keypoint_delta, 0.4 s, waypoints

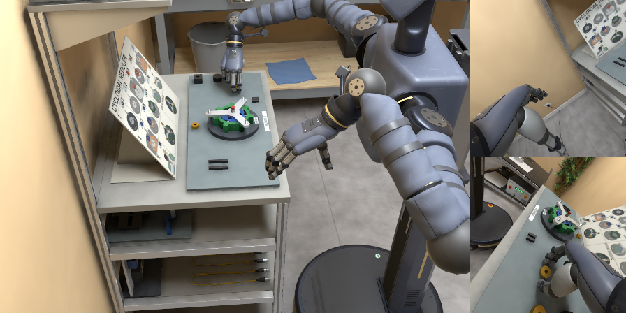R -12 1021 1600, 0 100 0, -12 0 -99, 33, tips 15 23 124, 24 70 126, 6 71 126, -10 40 66, -21 39 60. L 120 717 814, 0 100 0, 100 0 3, 96, tips 15 12 123, 21 -106 124, 4 -106 125, -13 -107 122, -28 -104 102. Base. Camera 1053, -1 65 76, 100 2 0

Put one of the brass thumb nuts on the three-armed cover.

R500501500499500491501500509t500505500i500493500m500495500r500500500l500500500 L500500500 B500500500
